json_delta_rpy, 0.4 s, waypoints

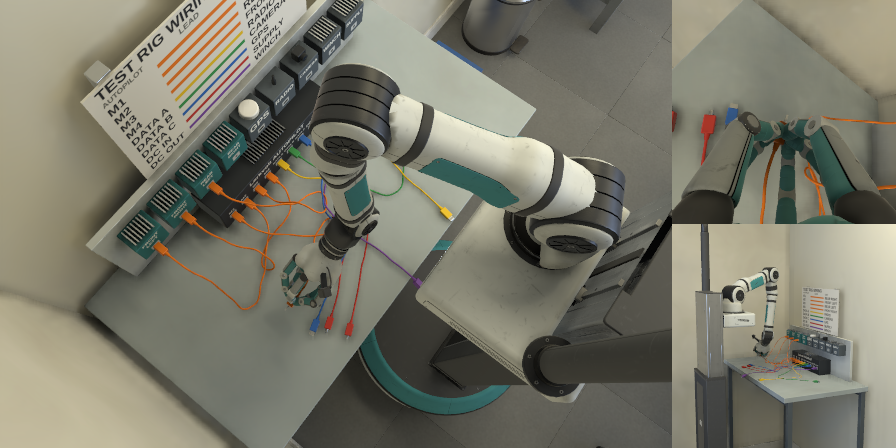R 363 316 936, 7 75 -66, 93 -29 -23, 6, tips 0 -10 142, 6 -2 140, 6 8 141, -3 14 144, -11 -11 143. Base. Camera 192 420 2126, 16 -24 -96, -79 -61 2

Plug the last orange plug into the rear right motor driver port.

{"arm": {"position": {"x": 56.9, "y": -59.6, "z": 49.5}, "rotation": {"roll": -1.1, "pitch": 3.8, "yaw": -22.3}, "grip": 0.05, "thumb": {"thumb_x": 0.0, "thumb_y": 15.0, "thumb_z": -10.7}, "index": {"index_x": -20.1, "index_y": 6.5, "index_z": -16.5}, "middle": {"middle_x": -14.1, "middle_y": -18.9, "middle_z": -18.0}, "ring": {"ring_x": 12.0, "ring_y": -26.3, "ring_z": -21.9}, "little": {"little_x": 24.4, "little_y": 17.1, "little_z": -21.8}}, "base": {"forward": -0.1, "left": 0.0, "turn_left": 0.0}}
